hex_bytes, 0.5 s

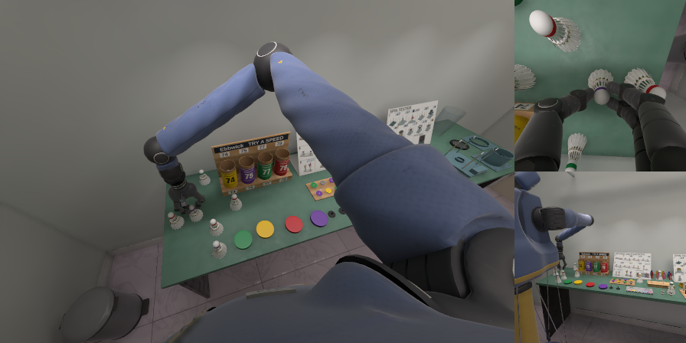R -309 722 413, 0 100 0, -95 0 -30, 19, tips 0 -21 177, 15 19 178, -15 21 179. Base. Camera 816, 0 75 66, 100 0 0

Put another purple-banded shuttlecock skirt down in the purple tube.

7E98033B8800800800F95800800800800800800800800800800800800
